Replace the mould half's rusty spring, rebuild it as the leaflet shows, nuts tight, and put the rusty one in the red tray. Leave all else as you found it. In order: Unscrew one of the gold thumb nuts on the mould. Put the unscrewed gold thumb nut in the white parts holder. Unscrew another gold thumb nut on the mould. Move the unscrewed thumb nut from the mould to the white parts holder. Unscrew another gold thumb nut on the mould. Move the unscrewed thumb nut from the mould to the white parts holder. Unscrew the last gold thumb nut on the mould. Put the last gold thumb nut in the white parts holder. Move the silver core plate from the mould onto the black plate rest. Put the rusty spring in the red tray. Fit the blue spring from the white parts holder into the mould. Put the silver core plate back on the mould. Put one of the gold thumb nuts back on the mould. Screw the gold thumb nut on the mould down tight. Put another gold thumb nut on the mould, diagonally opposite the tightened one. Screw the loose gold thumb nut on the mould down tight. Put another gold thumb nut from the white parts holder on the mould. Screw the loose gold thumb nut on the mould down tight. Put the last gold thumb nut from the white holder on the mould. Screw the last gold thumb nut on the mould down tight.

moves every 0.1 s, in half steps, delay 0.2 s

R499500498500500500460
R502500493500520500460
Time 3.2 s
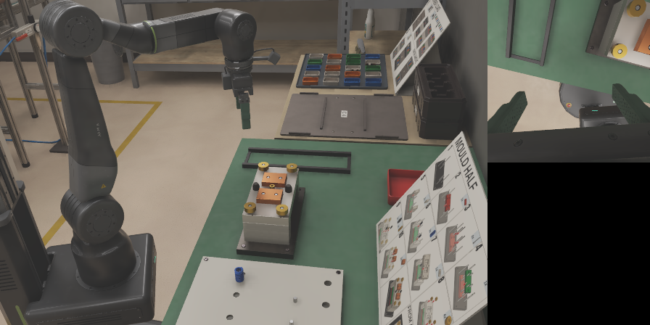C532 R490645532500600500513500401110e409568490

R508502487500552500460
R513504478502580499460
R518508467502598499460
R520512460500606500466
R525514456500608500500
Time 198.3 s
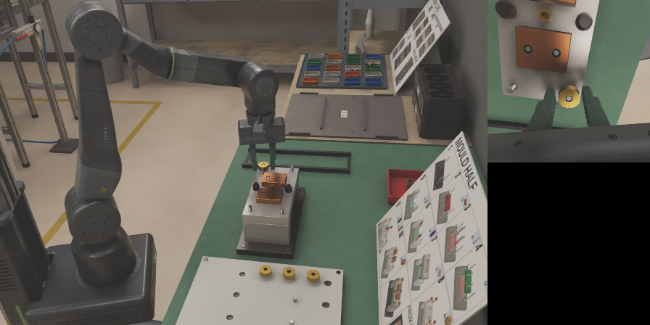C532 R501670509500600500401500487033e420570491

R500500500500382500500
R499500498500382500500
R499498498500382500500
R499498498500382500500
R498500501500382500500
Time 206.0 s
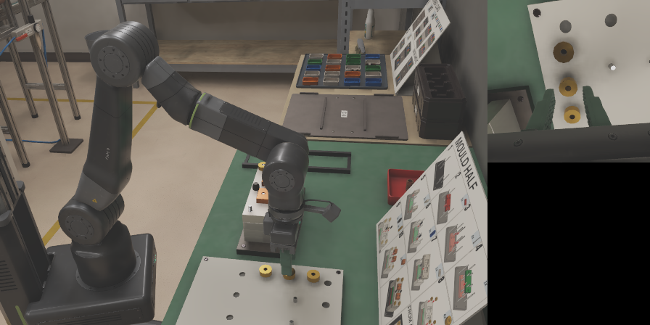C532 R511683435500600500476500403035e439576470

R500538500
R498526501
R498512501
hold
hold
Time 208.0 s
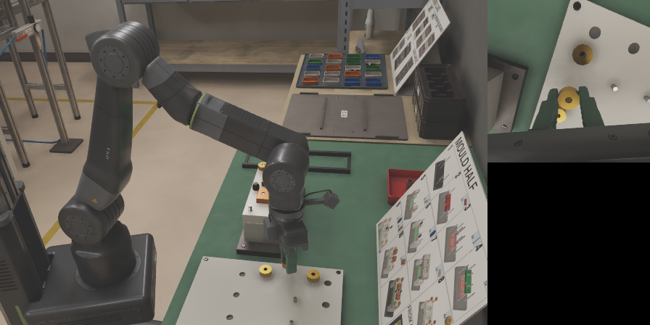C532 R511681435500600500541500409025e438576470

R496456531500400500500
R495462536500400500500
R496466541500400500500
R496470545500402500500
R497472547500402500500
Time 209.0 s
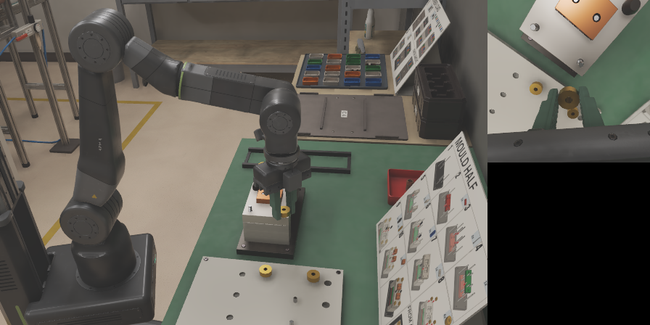C532 R510663456500600500574500567025e426571479

R496506525502428499500
R497512512502460499500
R498514504
R500508500500498500500
hold
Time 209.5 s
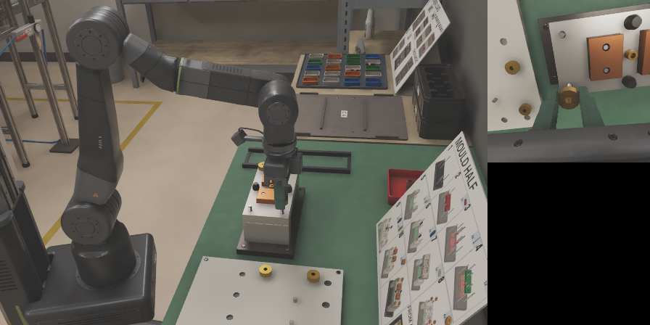C532 R510664463500600500523500597025e425571480

R497500500
hold
hold
R498502501
R498508501
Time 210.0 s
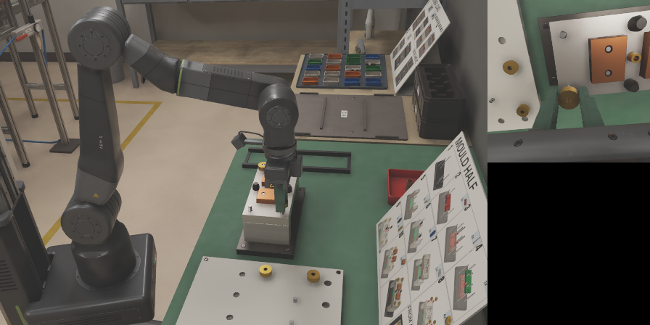C532 R510666463500600500522500598025e426571480

R497516500
R497520500500508500500
R498514501500550500500
R498504501500594500500
R498502501500614500500
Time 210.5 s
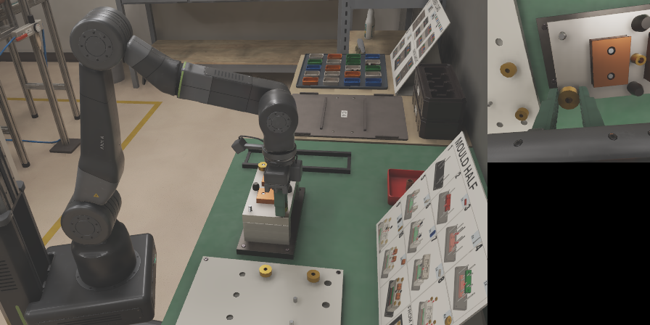C532 R510669463500600500529500596025e427571480

R500502500500620500500
R500502500500620500500
R500502500500620500500
R500502500500620500500
R499502498500620500500
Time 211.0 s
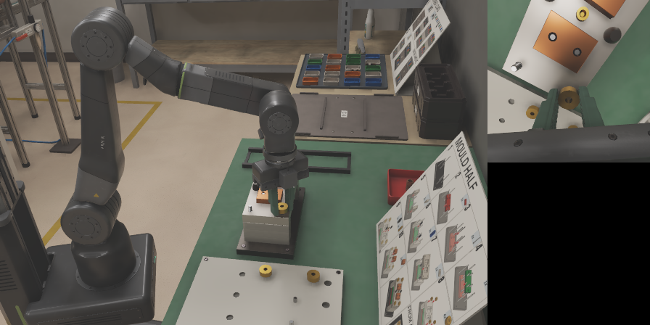C532 R510669463500600500595500531025e427571480

R499502498502618499500
R499502498500618500500
R499502498500620500500
R499502498500620500500
R499502498500620500500
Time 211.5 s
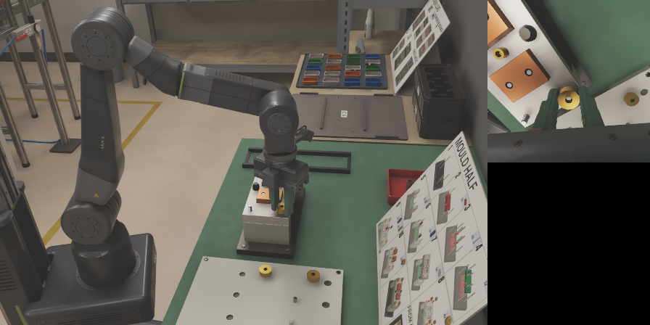C532 R510669463500600500562500421025e427572480

R499502498500620500500
R499502498500620500500
R497502500500620500500
R497502500500620500500
R497502500502618499500
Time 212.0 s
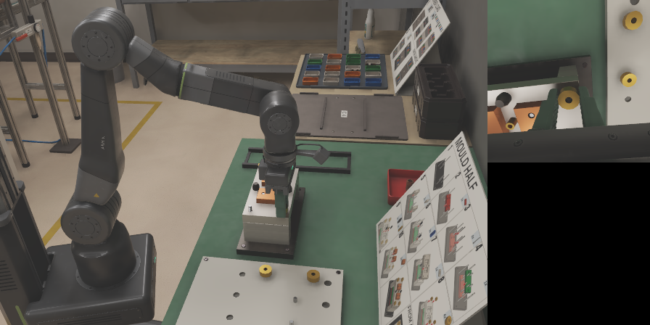C532 R510669463500600500456500410025e428572480

R497502500502618499500
R497502500500620500500
R497502500500620500500
R497502500502620499500
R497500500500620500500
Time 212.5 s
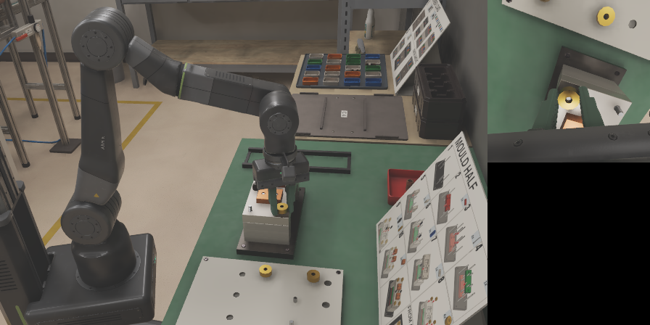C532 R510669463500600500400500500025e427572480

R497500500500620500500
R497500500500620500500
R498498501500610500500
R497498500500568500500
R497498500500524500500
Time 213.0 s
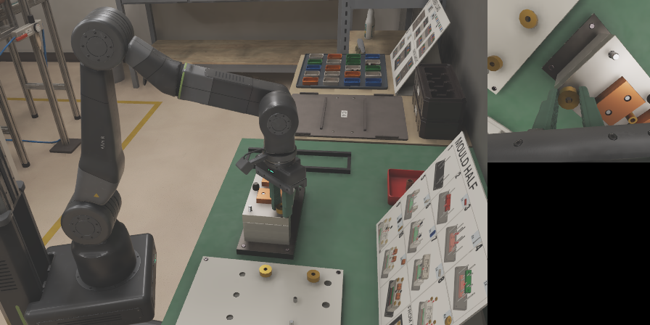C532 R510669463500600500457500590025e427571480

hold
hold
R497498500500500500510
R497498500500500500509
hold
hold
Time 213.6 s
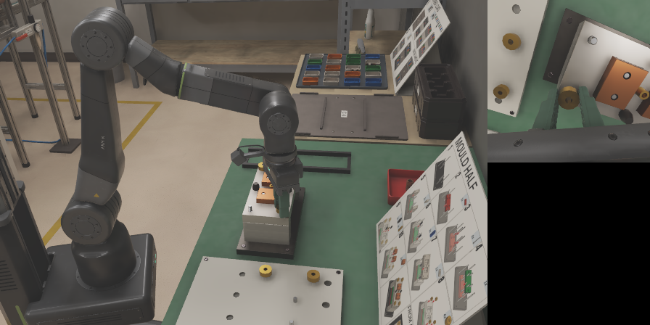C532 R510669463500600500475500597025e427571480

R500500500500492500500
R500498500500450500500
R500496500500406500500
R498496501500386500500
R498498501500384500500
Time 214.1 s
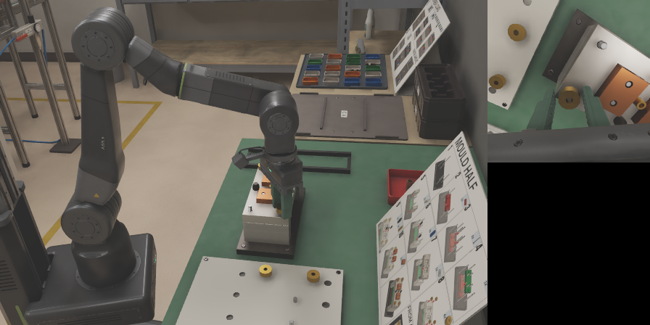C532 R510669463500600500442500582034e427571480

R498500501500382500500
R500500500500382500500
R500500500500382500500
R498498501500382500500
R497498500500382500500
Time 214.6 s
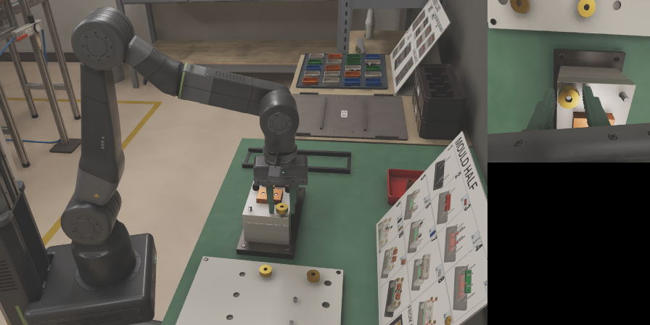C532 R510669463500600500400500496034e427571480

R497498500500382500500
R498500501500382500500
R498500501500382500500
R498500501500384500500
R499498498500384500500
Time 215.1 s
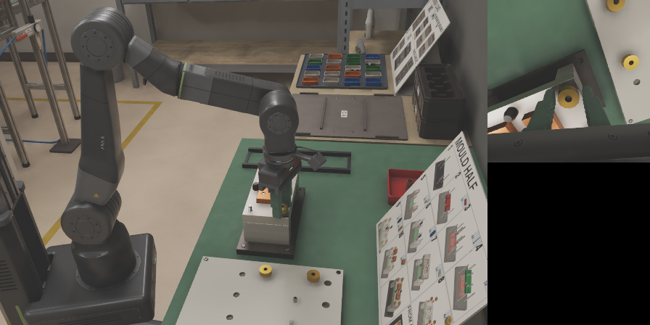C532 R510669463500600500470500405034e427571480

R499498498500382500500
R498498501500382500500
R498500501499382498500
R498500501499382498500
R497498500500382500500
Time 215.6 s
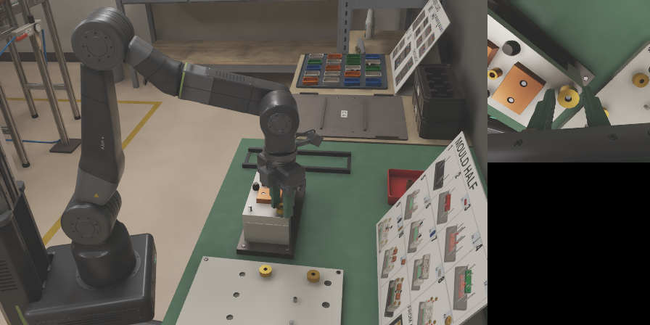C532 R510669463500600500564500423034e427572480

R498498501500382500500
R500500500500382500500
R498500501499382498500
R497498500499382498500
R497498500500390500466
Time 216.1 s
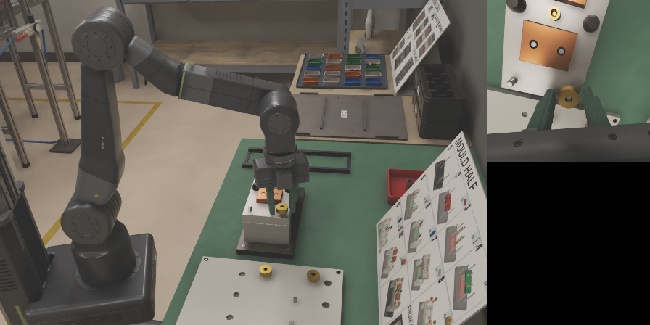C532 R510669463500600500597500524034e428572480

R500498500500432500500
hold
hold
R497500500500500500500
hold
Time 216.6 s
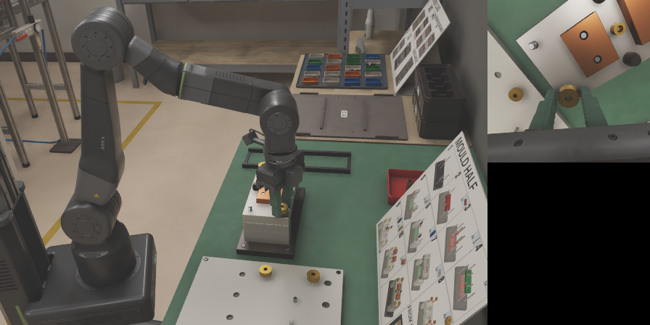C532 R510669463500600500564500577025e427571480

R497500500500508500500
R497500500500550500500
R497500500500594500500
R498500501500614500500
R498500501500616500500
R498500501500618500500
